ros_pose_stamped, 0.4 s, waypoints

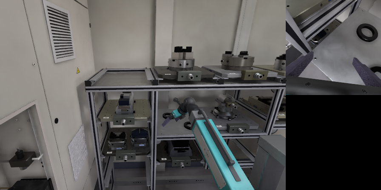R 198 -649 86, 32 -49 -81, -84 -54 -1, 128. Camera 439 382 675, -3 -94 -33, -100 3 -1
pose: {position: {x: 0.1984, y: -0.6489, z: 0.0856}, orientation: {x: 0.835, y: -0.456, z: 0.272, w: 0.145}}
gripper: {position: 0.1280}

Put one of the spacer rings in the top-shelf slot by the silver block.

pose: {position: {x: 0.1500, y: -0.7959, z: 0.0929}, orientation: {x: 0.752, y: -0.543, z: 0.305, w: 0.217}}
